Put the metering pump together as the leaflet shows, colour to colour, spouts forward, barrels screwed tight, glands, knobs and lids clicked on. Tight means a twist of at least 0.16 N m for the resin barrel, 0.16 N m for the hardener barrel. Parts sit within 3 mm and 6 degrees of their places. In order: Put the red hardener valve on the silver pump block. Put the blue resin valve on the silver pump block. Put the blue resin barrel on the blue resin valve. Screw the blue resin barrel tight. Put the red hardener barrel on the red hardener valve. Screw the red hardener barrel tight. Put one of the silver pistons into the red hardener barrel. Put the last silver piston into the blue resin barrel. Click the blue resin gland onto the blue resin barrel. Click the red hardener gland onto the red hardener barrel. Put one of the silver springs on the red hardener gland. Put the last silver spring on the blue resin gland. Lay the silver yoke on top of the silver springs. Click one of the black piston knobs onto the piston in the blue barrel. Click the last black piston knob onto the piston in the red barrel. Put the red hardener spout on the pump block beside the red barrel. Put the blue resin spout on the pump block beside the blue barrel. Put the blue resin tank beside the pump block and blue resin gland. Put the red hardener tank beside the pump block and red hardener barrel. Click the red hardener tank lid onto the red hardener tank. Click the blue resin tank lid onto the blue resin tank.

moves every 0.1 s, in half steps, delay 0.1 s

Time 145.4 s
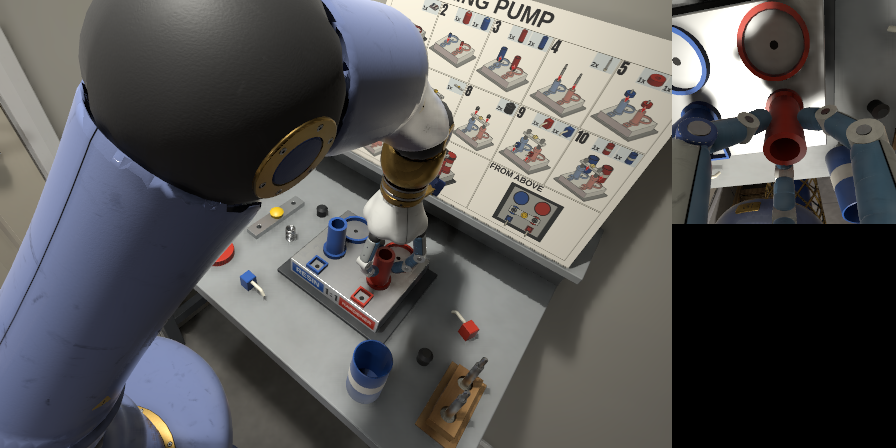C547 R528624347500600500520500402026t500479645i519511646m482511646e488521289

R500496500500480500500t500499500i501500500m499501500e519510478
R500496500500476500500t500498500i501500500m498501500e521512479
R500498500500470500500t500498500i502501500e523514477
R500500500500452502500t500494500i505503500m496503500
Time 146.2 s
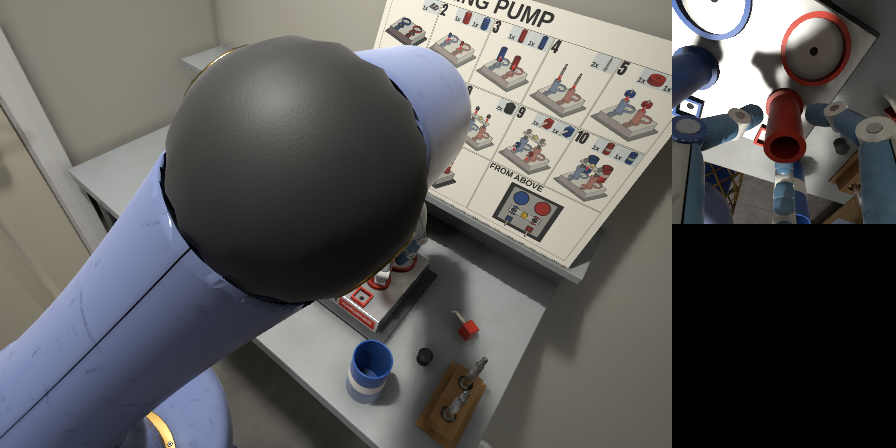C547 R528623347500600500578500437042t500471646i525515647m475515646e496526281

R500500500500394500500
R500500500500396500500
R500500500500396502500
R500500500500396502500
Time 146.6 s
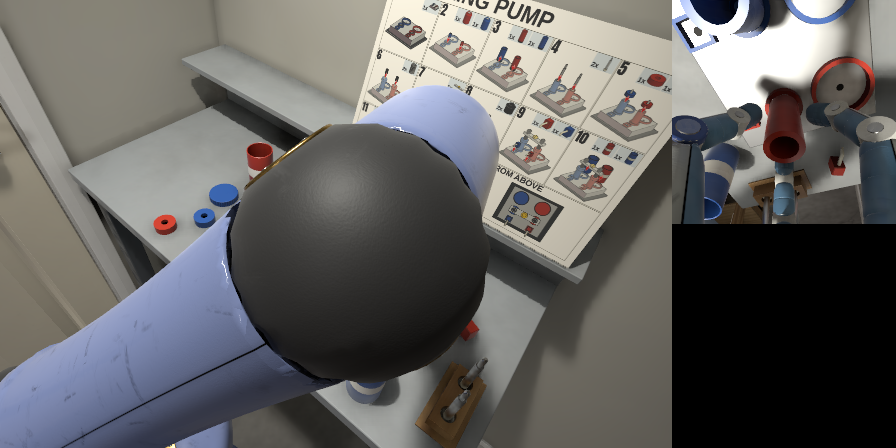C547 R528623347500600500599500510043t500470647i526515647m475515646e502531276

R500500500500396500500
R498500500500394500500e520524489
R500500500500394500500
R500500500500396500500
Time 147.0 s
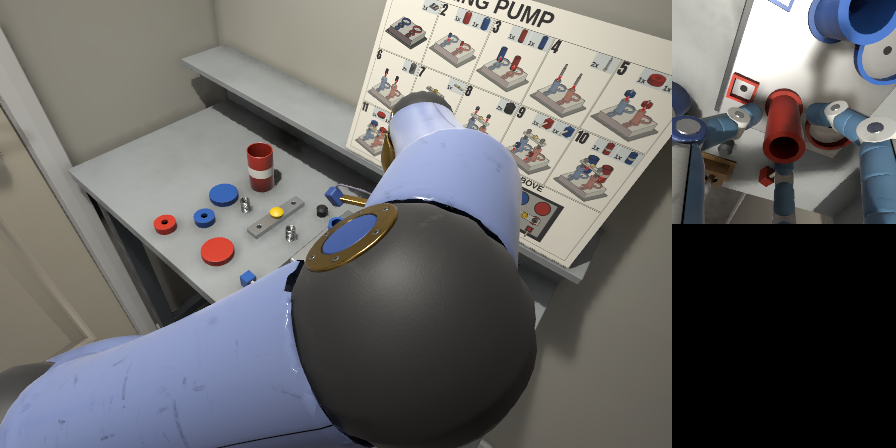C547 R528623347500600500563500578043t500470647i526515647m475515646e507537272

R500502500498398500500
R500502500498406500500
R500500500500420500500
R500498500500442500500
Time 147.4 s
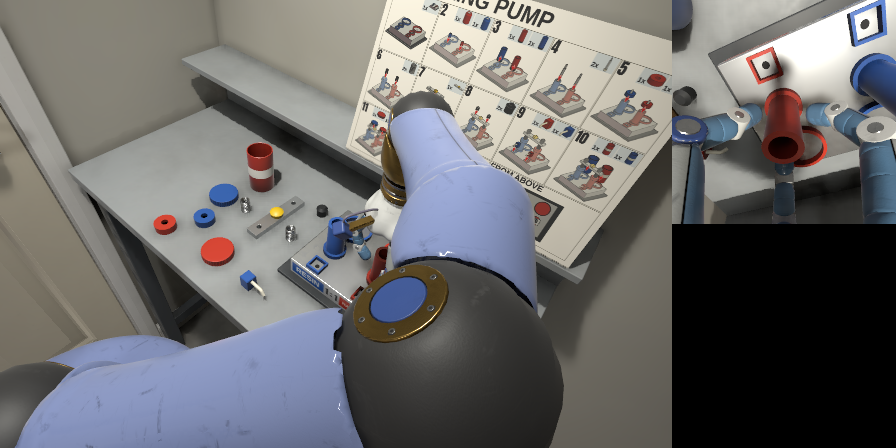C547 R528623347500600499496501600043t500470647i526515647m475515646e512543269

R500500500500464500500
R498500502500484500500
R500500500500496500500
hold
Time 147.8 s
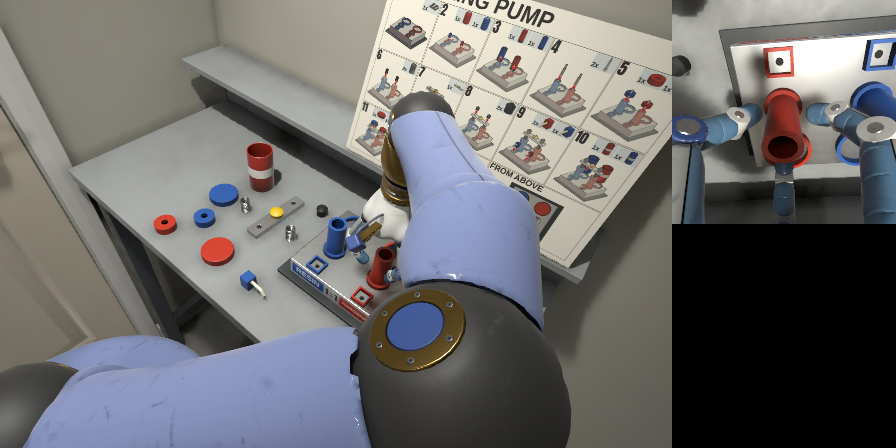C547 R528623347500600500473501596043t500470647i526515647m475515646e514546268

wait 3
Rt500505500i496497500m504498500
hold
Rt500505500i496497500
Rt500505500i495498500m504498500
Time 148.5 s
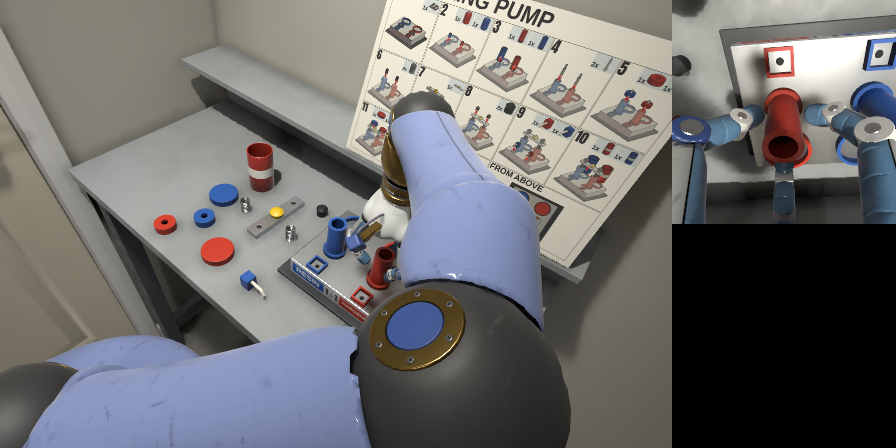C547 R528623347500600499473501596037t500474647i523513647m477514646e514546268

Rt500505500i495498500m504498500
Rt500505500i495498500m504498500
Rt500499500i495497500m504497500
Rt500504498i495497497m504497498
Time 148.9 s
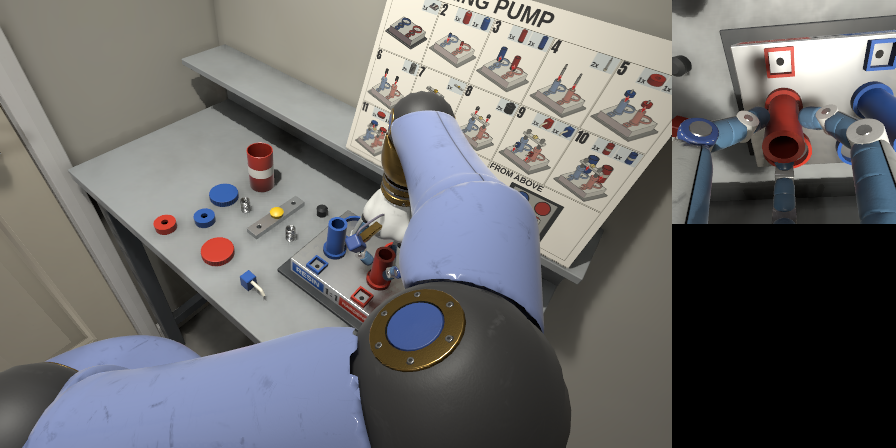C547 R528623347500600499473501596029t500478647i519511647m481512647e514546268

Rt500512494i486492492m513492493
Rt500520490i478487486m521488487
Rt500521490i477486485m523487486
hold
Rt500519491i478486486
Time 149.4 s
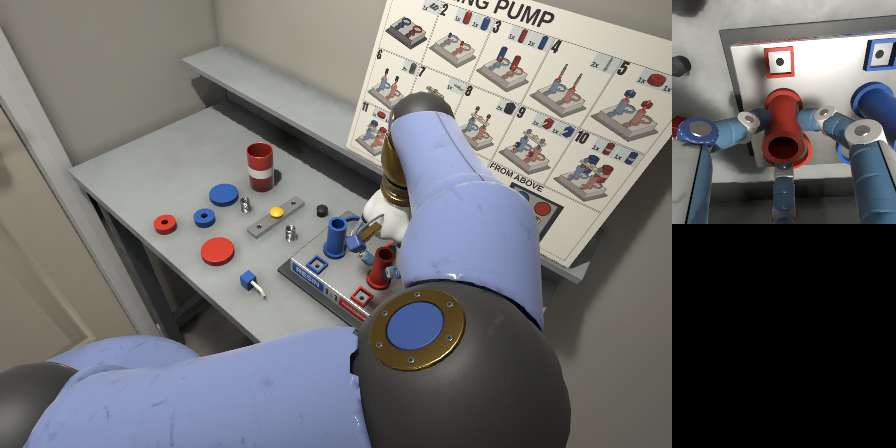C547 R528623347500600499473501596025t500479646i517510646m482510646e514546268

hold
Rm522487487
R500498500500506500500
R500500500500516500500
R500500500500524500500
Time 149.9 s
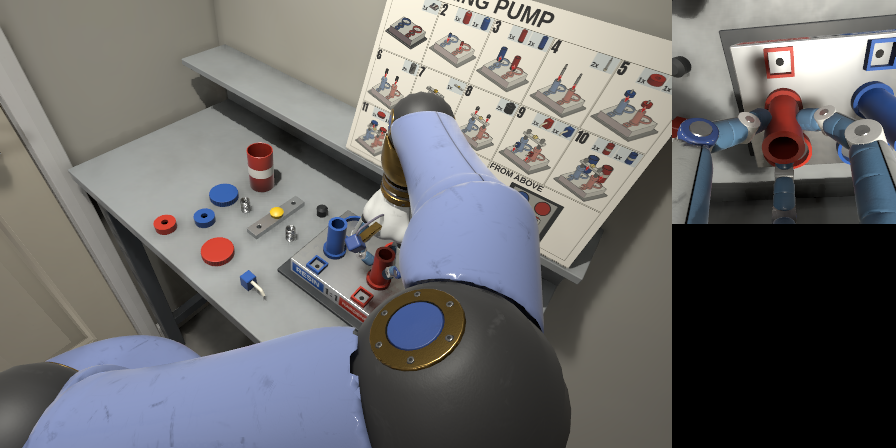C547 R528623347500600499475501597025t500479646i517510646m482511646e514546268

R498502500500526500500
R498502500500526500500
R500502500500526500500
R500502500500526500500
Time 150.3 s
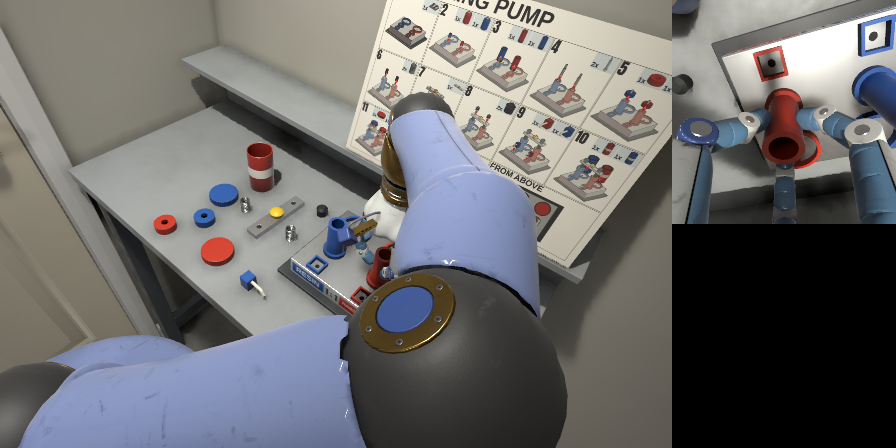C547 R528623347500600499493501600025t500479646i518510646m483511646e513544269

R500502500500528500500
R498502500500528500500
R498502500500528500500
R500502500500526500500i477488486m520485487
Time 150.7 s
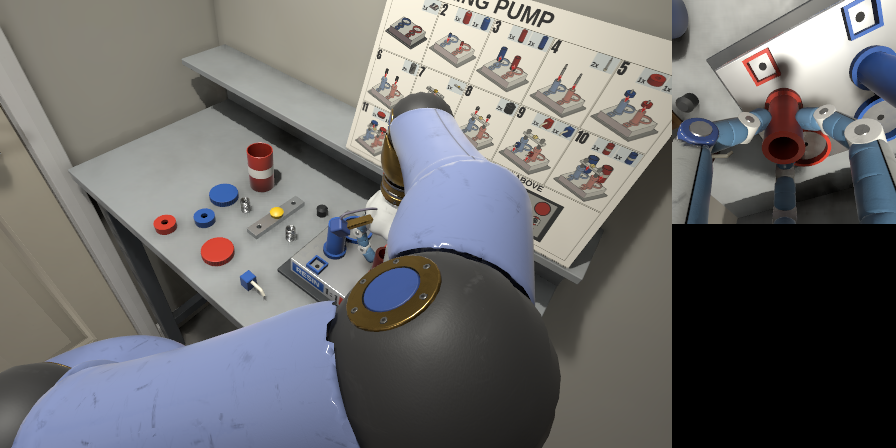C547 R528623347500600499513501599025t500479646i518509646m483511646e511542270

R500502500500526500500
R498502500500526500500
R498502500500528500500
R500500500500528500500
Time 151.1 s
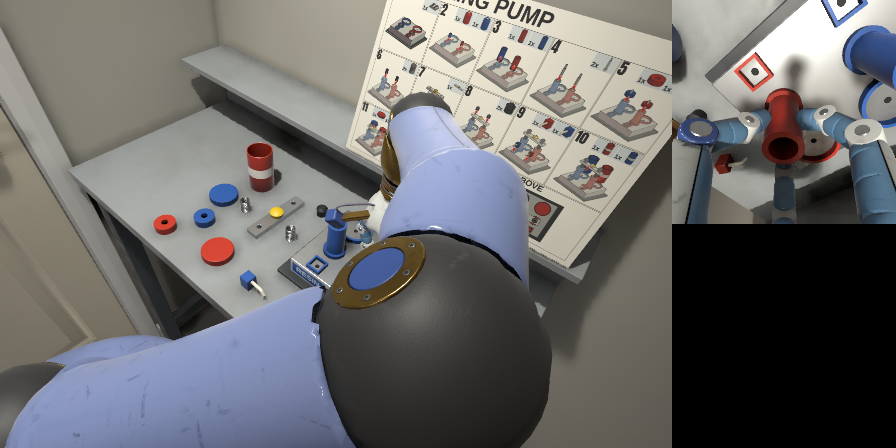C547 R528624347500600499532501595025t500479646i517510646m482511646e510540271

R500502500500526500500
R500502500500526500500t500516493i480489489m518488489
R500502500500526500500t500514494i483491491m515489491
R500502500500528500500t500516493i481489490m518488490
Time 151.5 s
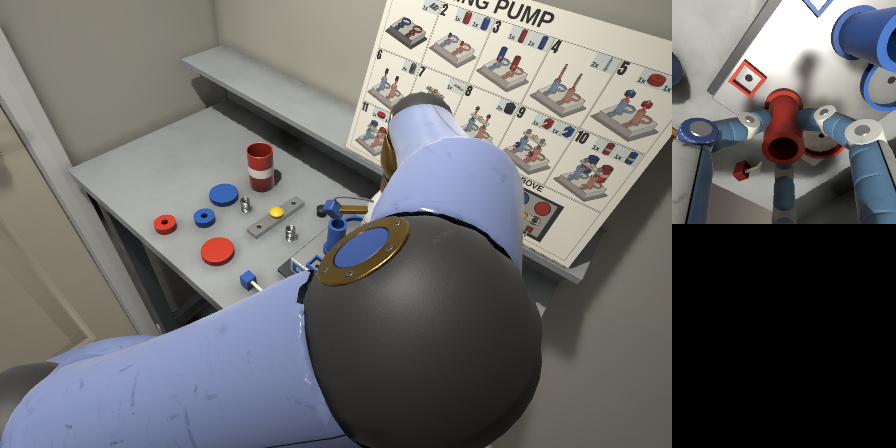C547 R528624347500600499550501587025t500479646i517510646m482511646e509538272

R498500500500528500500t500518492i478488488m520486488
R500502500500528500500t500519491i477487487m521486487
R500502500500526500500
R500502500500526500500
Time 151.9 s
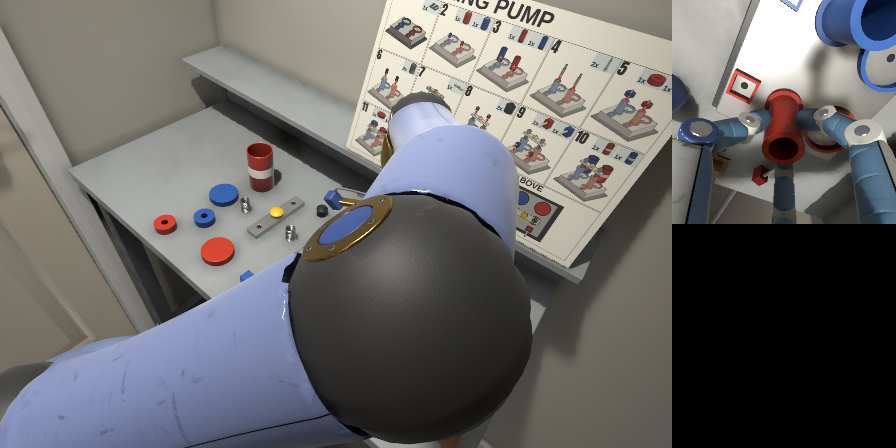C547 R528624347500600499567501574025t500480646i517510646m482511646e507536273

R500502500500526500500
R500500500500526500500
R500500500500528500500
R498502500500528500500
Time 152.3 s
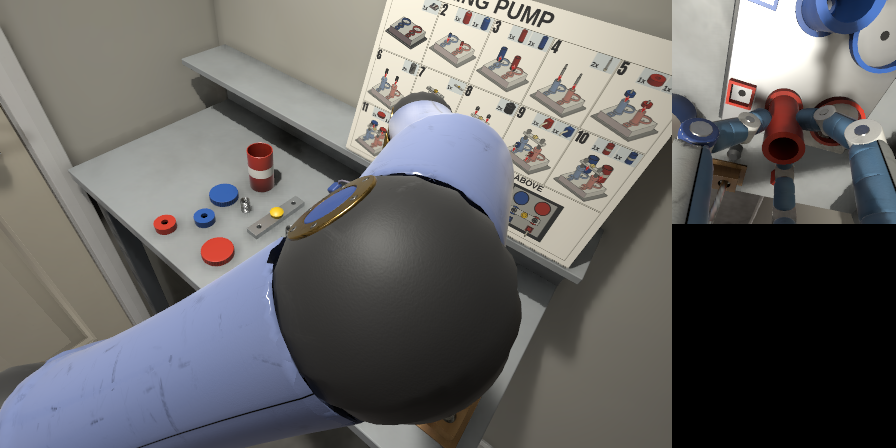C547 R528624347500600499580501560025t500480646i517510646m482511646e506534274

R498502500500526500500
R500502500500526500500
R500500500500528500500i476488486m520484487
R500500500500524500500
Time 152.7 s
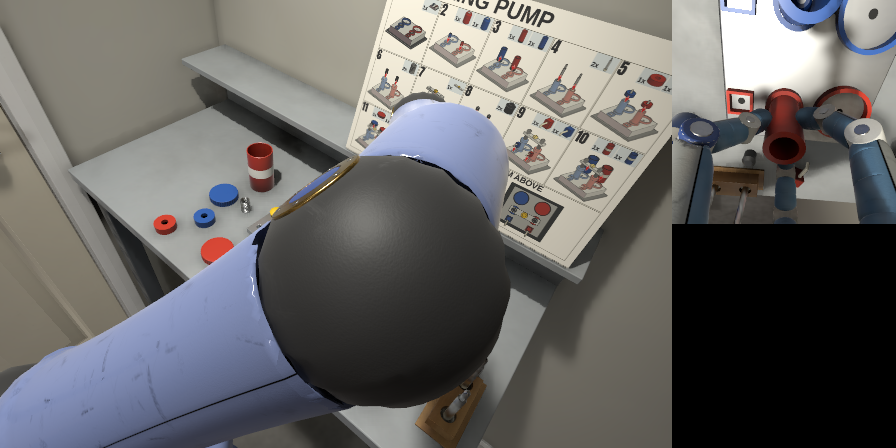C547 R528624347499600499590501543025t500480646i518509646m483512645e504533275

R498502502500516500500
R498502502500510500500i475490486m518483487
R500500500500500500500
hold
